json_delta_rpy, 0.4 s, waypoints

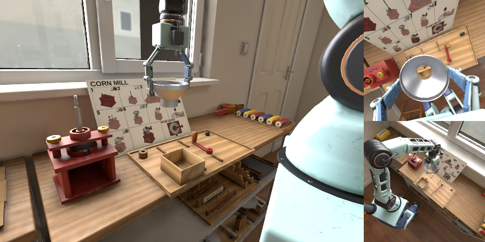R 452 -175 266, 0 0 -100, -43 -90 0, 122. Base. Camera 101 312 358, 49 -81 -32, -84 -53 5

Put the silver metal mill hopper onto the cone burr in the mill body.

{"arm": {"position": {"x": 62.2, "y": 128.8, "z": 65.2}, "rotation": {"roll": 0.0, "pitch": -0.1, "yaw": 5.5}, "grip": 0.82}, "base": {"forward": -0.1, "left": -0.2, "turn_left": 0.0}}
